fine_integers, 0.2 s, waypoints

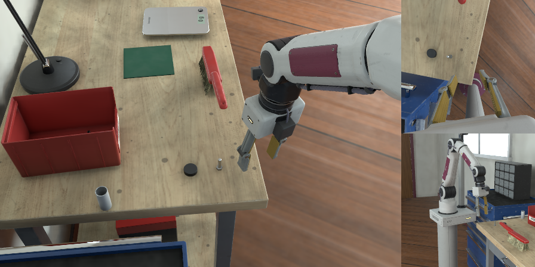R 476 43 86, 11 3 -99, 19 -98 -1, 63. Camera -24 323 758, 65 -20 -73, -29 -96 0
47607,4280,8630,-30990,-3031,-1799,6305

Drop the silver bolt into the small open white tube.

49638,6487,10130,-30268,-5535,-3301,3215
